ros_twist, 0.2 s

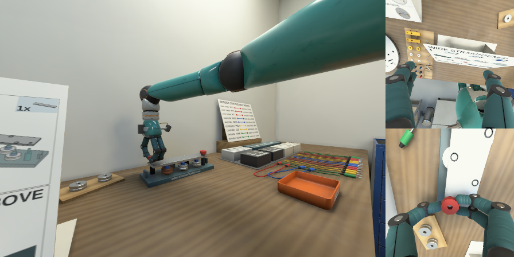R 623 -255 65, 0 -1 -100, -100 -10 0, 21, tips 0 -21 129, 12 18 131, -12 16 131. L 487 284 377, 0 0 -100, 0 -100 0, 126, tips 0 75 145, 12 -74 147, -12 -74 147. Base. Head -41 2. Camera 175 -60 199, 75 -66 -4, -66 -75 0

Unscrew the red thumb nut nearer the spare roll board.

right_twist: {linear: {x: -0.006, y: -0.001, z: 0.003}, angular: {x: 0.00, y: 0.00, z: -1.22}}
right_gripper: {position: 0.025}
right_thumb: {thumb_x: 0.000, thumb_y: -0.021, thumb_z: 0.002}
right_index: {index_x: 0.000, index_y: 0.021, index_z: 0.002}
right_middle: {middle_x: 0.000, middle_y: 0.017, middle_z: 0.002}
left_twist: {linear: {x: 0.000, y: 0.000, z: 0.000}, angular: {x: 0.00, y: 0.00, z: 0.00}}
left_gripper: {position: 0.126}
left_thumb: {thumb_x: 0.000, thumb_y: 0.000, thumb_z: 0.000}
left_index: {index_x: 0.000, index_y: 0.000, index_z: 0.000}
left_middle: {middle_x: 0.000, middle_y: 0.000, middle_z: 0.000}
cmd_vel: {linear: {x: 0.000, y: 0.000}, angular: {z: 0.00}}
head: {pan: 0.00, tilt: 0.00}
